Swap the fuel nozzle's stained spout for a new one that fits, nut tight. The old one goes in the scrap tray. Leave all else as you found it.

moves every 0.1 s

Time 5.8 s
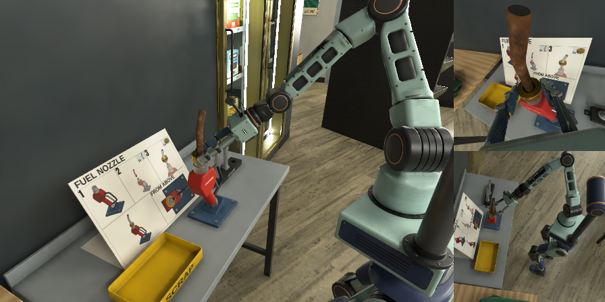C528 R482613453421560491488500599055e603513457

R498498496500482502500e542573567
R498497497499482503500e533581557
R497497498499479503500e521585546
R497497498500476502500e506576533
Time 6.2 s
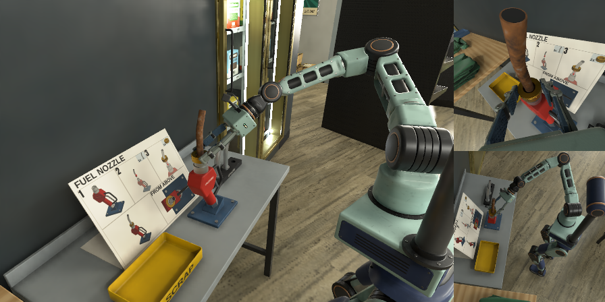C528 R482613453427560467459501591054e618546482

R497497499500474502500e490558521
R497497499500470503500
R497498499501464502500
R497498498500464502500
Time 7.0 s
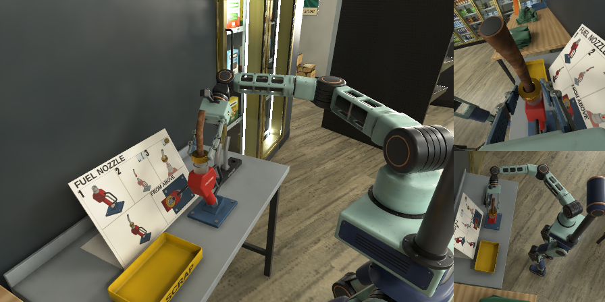C528 R481613454475559423405501532054e585574486

hold
hold
R500499496500500501519
R500500498500506501500e516502504
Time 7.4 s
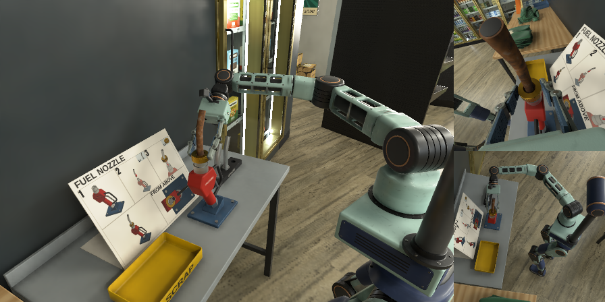C528 R480613454474559423405500532058e583574485

R501501499500514501500
R502501501500526501500e553495511
R502499499500536501500
R503499496499539501500e565470500
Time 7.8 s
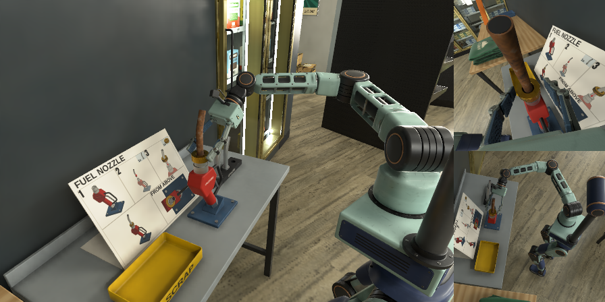C528 R481613454445559441427499568073e604570489

R502500495499536501500e549458492
R501500495499533500500e529439483
R501500495499529500500e510425474
R501502495499524500500
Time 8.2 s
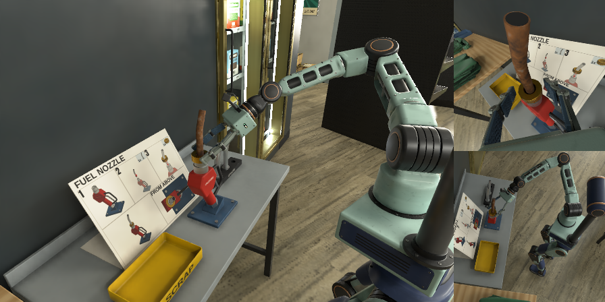C528 R481613452424559473466500594073e617546482

R501502496499521500500
R501501497500521500500
R500500498500521500500e458433435
R499500499500523499500e457449435
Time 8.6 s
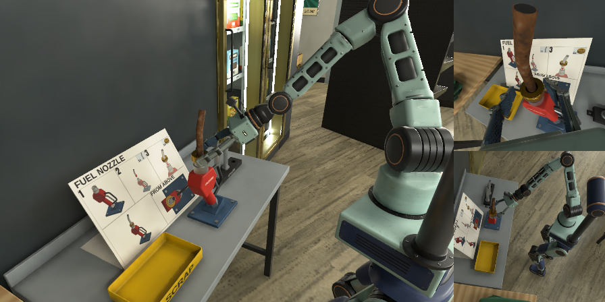C528 R481613451419558497497501600073e604514459

R500500501500526499500e459462437
R500499500501528499500e462472441
R500499499501527499500e467483451
R500500500501528499500
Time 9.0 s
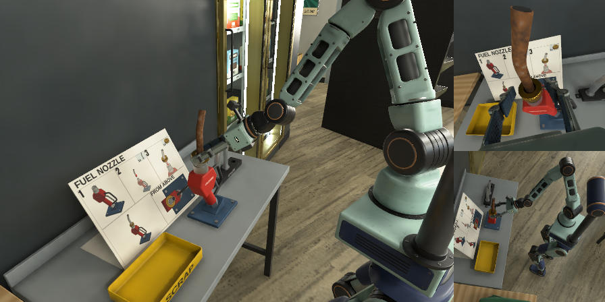C528 R481612451424558529537501593073e588502436

R499500499501530499500
R498500497501530499500
R499502497500533499500e463511487
R498502497500538499500
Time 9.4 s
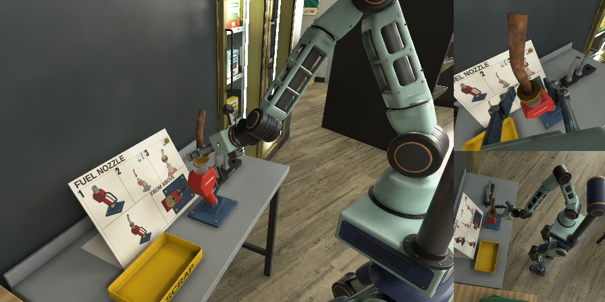C528 R481612451446557562576501565073e574502424

R497503496499542498500
R497504496499546498500
R497504497500548499500
R496504497500546499500
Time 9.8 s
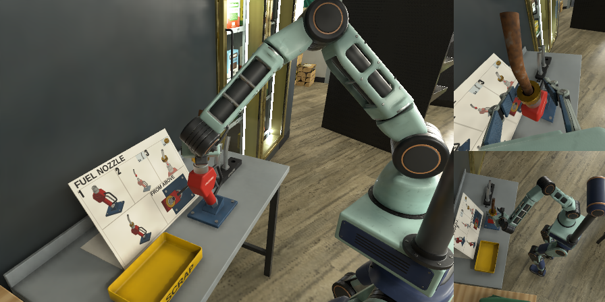C528 R480612450499558581600500502073e550518421

R496503497500542499500
R498503498500532500500
R498503499500520500500
R499501501500510500500
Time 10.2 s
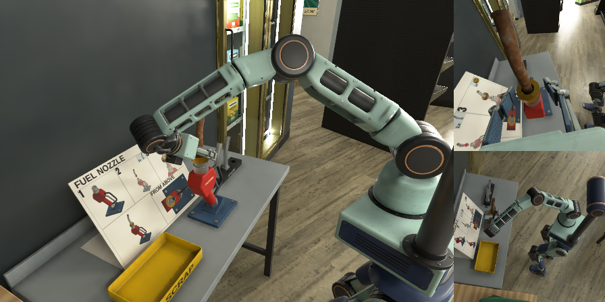C528 R479612450533559574592499460073e535535417

hold
R500501500
hold
R499500500500500500467
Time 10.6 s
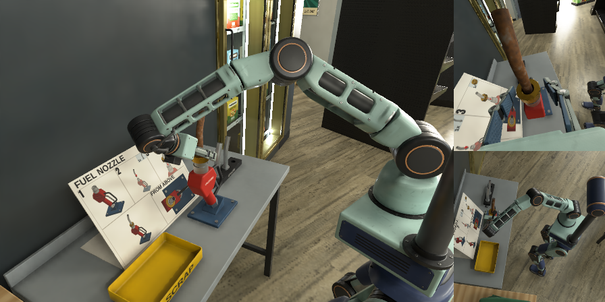C528 R479612450534559574591499459073e534537417

R498501499500501500500
R497501499
R498500499500497500500
R502500498500490500500
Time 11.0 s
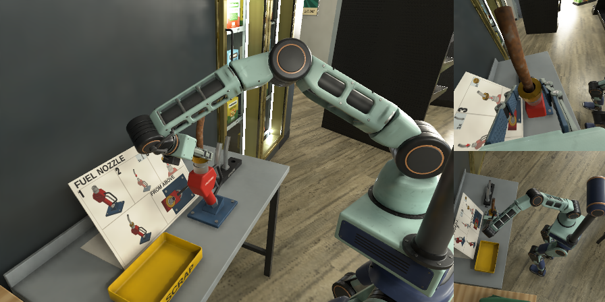C528 R478613450531558575592500462054e534537417

R503500499500478500500
R504499500500468500500
R504499501500462500500
R504499502500461500500
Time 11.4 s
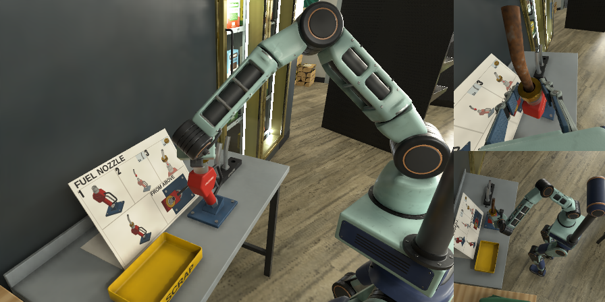C528 R479613449489558581599500513054e547520419

R503499503500460500500
R503499503500462499500
R502499503500463499500
R501499503500465499500
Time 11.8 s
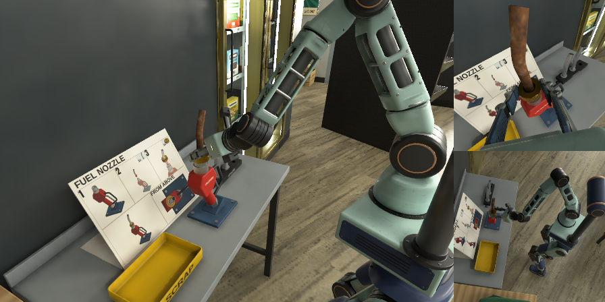C528 R481613450445558560574501567054e569504421

R501499503500468499500
R500499502500472499500e530493516
R500500502500475499500
R499500501500474500500
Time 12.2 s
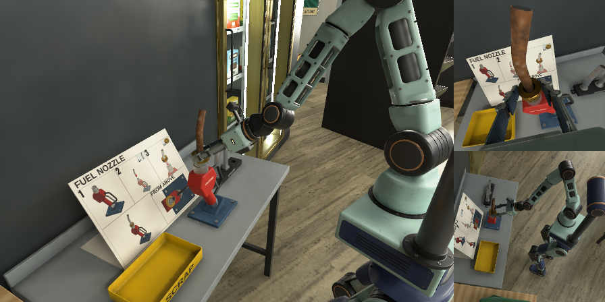C528 R481613451425558531538501592054e584500428

R499500500500474500500
R499501499500475499500
R499501499500475500500
R498501498500475500500
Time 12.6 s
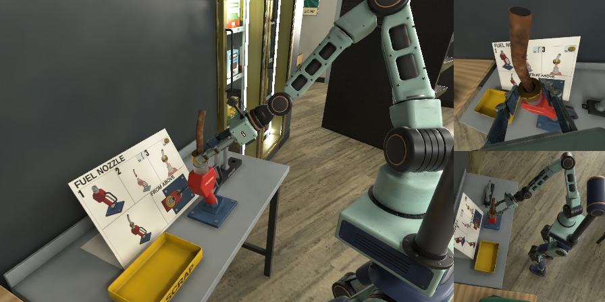C528 R482613452419559500500500600054e599508450

R498500498500476500500
R498500499500476501500
R498499500500475502500e530578556
R497499501500473502500e514575543
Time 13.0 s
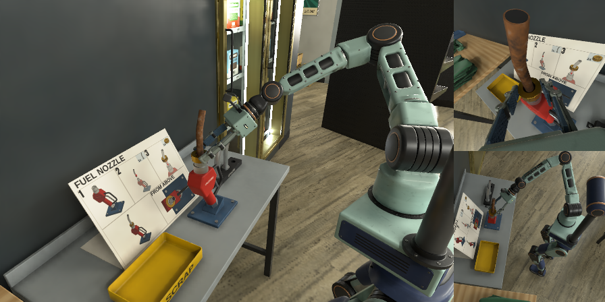C528 R482613453426560470462500593054e615536477

R497499500499471502500
R496499501499466502500
R496499501499463502500
R496500501499463501500
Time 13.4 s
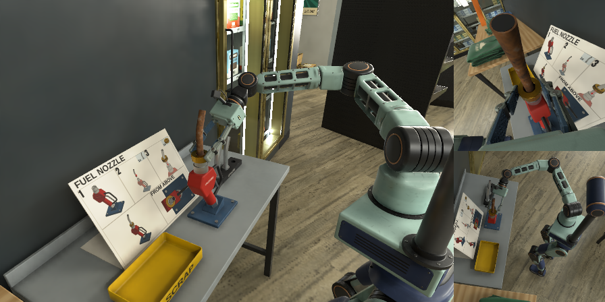C528 R481613454452559435420500560054e606563488

R497500500499467501500
R497500500499475501500
R498500499500487501519
R500500499500502501500
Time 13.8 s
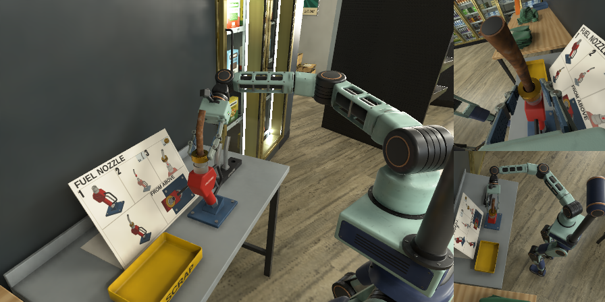C528 R481613454474559423405500532057e584570485

R500500498500515501500e533496508
R500499499500529500500
R501499498500539500500e569475504
R502498497500540501500
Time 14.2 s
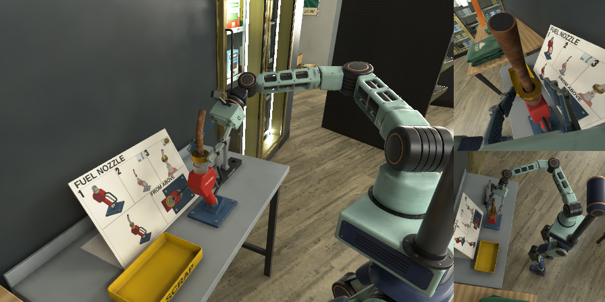C528 R481613453443560443429500571073e605564488

R501498496499538501500e543448485
R500500497499536501500
R501500496499532501500
R501500496499529500500
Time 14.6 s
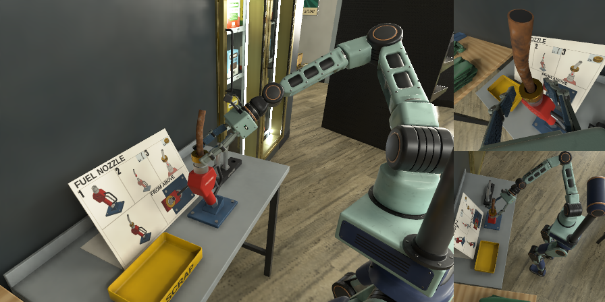C528 R482613452422558478473500596073e615536477

R500501497499527500500
R499500498500528500500e457436435
R499499499500530499500e454450434
R500500501501530499500e456464438
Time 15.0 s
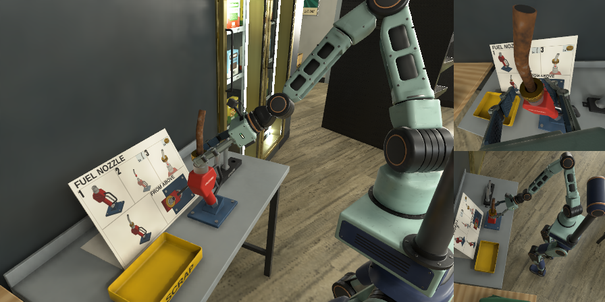C528 R481613451420558512516501599073e599508451

R500500501501531499500
R499499500501531499500
R498499498501532499500e462496463
R498500498500532499500
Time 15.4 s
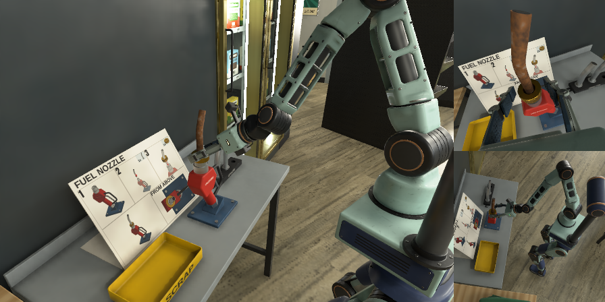C528 R481612451434558548558501581073e582502430

R498501498500536499500
R497502496500542499500
R496503495499546498500
R496504495499548498500
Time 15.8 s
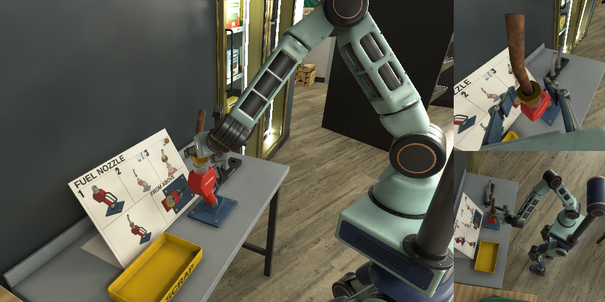C528 R480611451475558577595501530073e561511425

R496504495500547499500
R495503496500544499500
R496502498500538499500
R498502499500528500500
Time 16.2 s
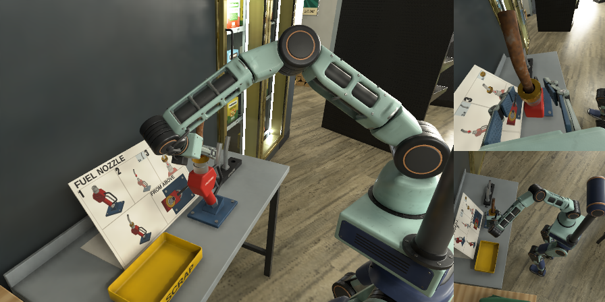C528 R478612450526559577595499469073e538531420

R498502500501518500467
R499502500501509500500
R499501500
R500500501500494501500
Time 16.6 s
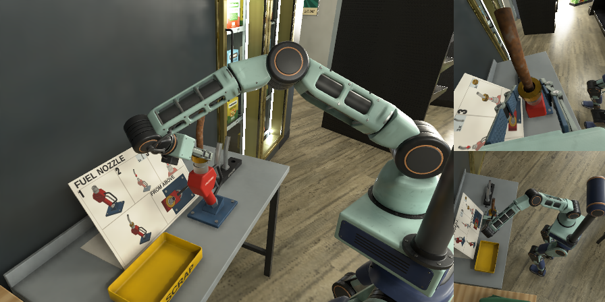C528 R478612449534558574591500458055e533539418

R502500500500485500500
R503500500500474500500
R504500501500465500500
R504499502500461500500
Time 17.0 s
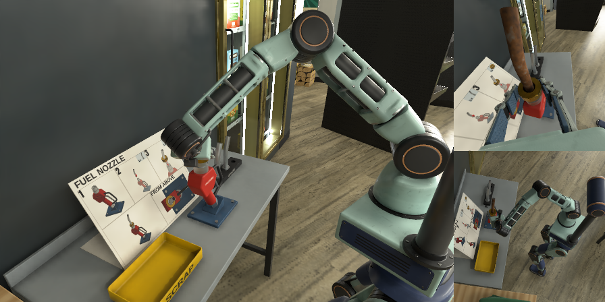C528 R479612449498558581600501502054e544524421

R503499503500462500500
R503499502500461499500e549463509
R503499503500461499500
R502499503500462499500
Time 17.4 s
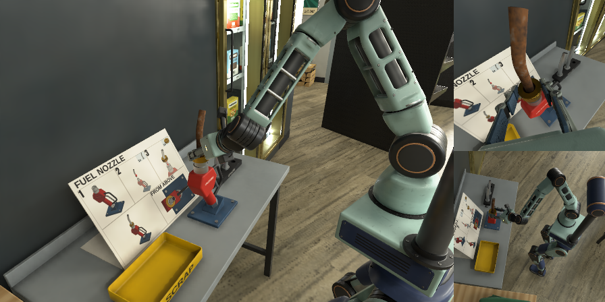C528 R480612450451558565580501560054e566507424

R502499503500464499500
R501499502500468499500
R501500502500473499500
R500500501500473500500
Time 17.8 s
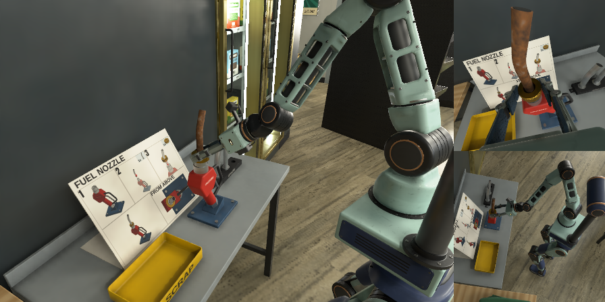C528 R481612451426558534542500591054e583501429

R500500500500472500500
R500501500500473499500e534517550
R499501499500473499500
R499501499500473500500
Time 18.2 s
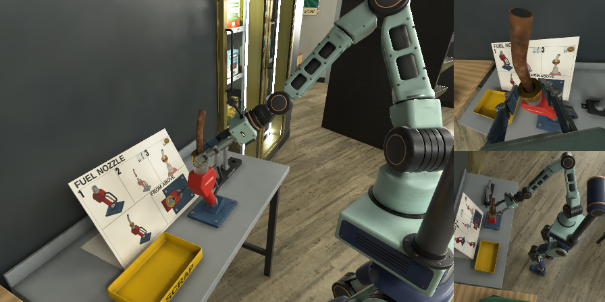C528 R482613452419559501501500600054e599508451

R499500499500473501500
R498500500500471501500
R498499501500471501500e524577553
R498499501500469501500
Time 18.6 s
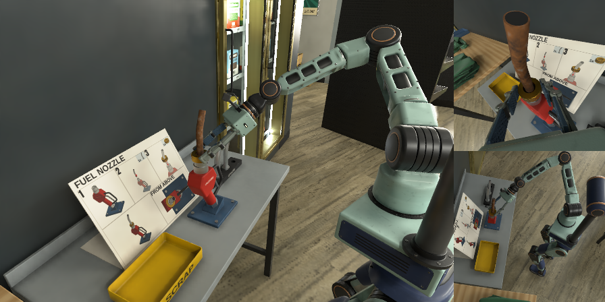C528 R482613453428560466458500591054e615537478

R497499501499466502500
R497499501499462502500
R497500501499462501500
R497500501499464501500
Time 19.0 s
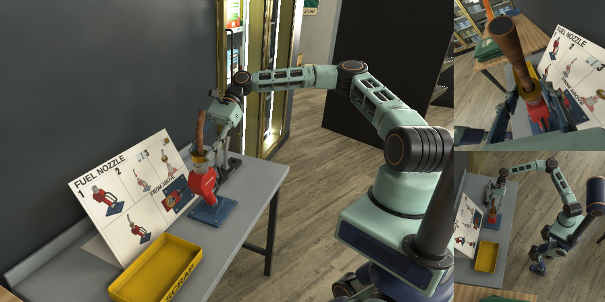C528 R481613454458559432415500553054e601563487

R497501500499472501500
R498501500499481501500
R499501499500491501500
hold
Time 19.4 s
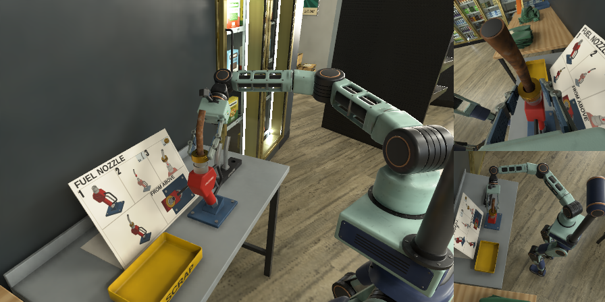C528 R481613454476559423405500530054e583568484

hold
R500501499500506501519e514503505
R501501499500515501500
R500499499500527501500
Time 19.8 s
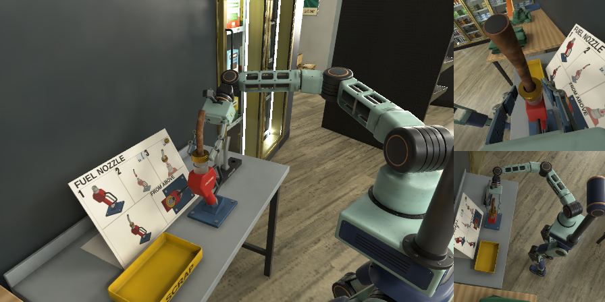C528 R481613454465559428410500544069e589568486

R500498499499537501500e566473504
R501498497499542501500e565465496
R501498497499541501500
R499498497499539501500
